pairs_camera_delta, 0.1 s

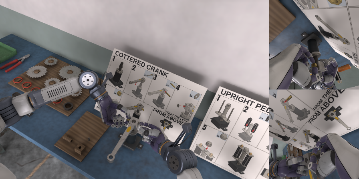R 11 134 799, -88 -39 27, 29 1 96, 0, tips 19 35 107, 20 55 108, 6 45 62, -10 43 56, -22 42 51. L -18 121 803, 86 43 -29, 19 -78 -60, 3, tips 17 -34 107, 18 -61 108, 6 -43 74, -10 -40 66, -21 -39 60. Base. Camera 775, 10 -71 -70

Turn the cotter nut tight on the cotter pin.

R: position x=+0 y=+0 z=-1 thumb thumb_x=+1 thumb_y=+6 thumb_z=-2 index index_x=+0 index_y=-7 index_z=-4 middle middle_x=+0 middle_y=+0 middle_z=+1 ring ring_x=+0 ring_y=-1 ring_z=+0 little little_x=+1 little_y=+0 little_z=+0 | L: position x=+1 y=+0 z=-2 rotation rx=-15.9 ry=-7.8 rz=+5.9 grip=-3 thumb thumb_x=+1 thumb_y=+0 thumb_z=+0 index index_x=+1 index_y=+6 index_z=+0 middle middle_x=+0 middle_y=+0 middle_z=+0 ring ring_x=+0 ring_y=+0 ring_z=+0 little little_x=+0 little_y=+0 little_z=+1 | base forward=+0 left=+0 turn_left=+0.0
